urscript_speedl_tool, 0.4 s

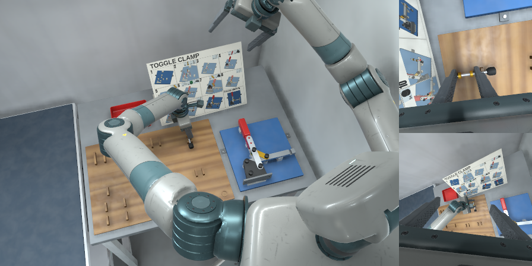R 92 735 777, -39 87 29, 88 45 -14, 128. L -62 1259 750, 15 99 4, 26 0 -97, 45. Camera 1292, -1 86 51, 100 1 0

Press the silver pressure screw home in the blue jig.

speedl(in_tool([0.000, 0.000, 0.000, 0.00, 0.00, 0.00]), a=5) # right
rq_move(0) # right
speedl(in_tool([0.000, -0.001, -0.001, -0.01, 0.00, 0.00]), a=5) # left
rq_move(255) # left
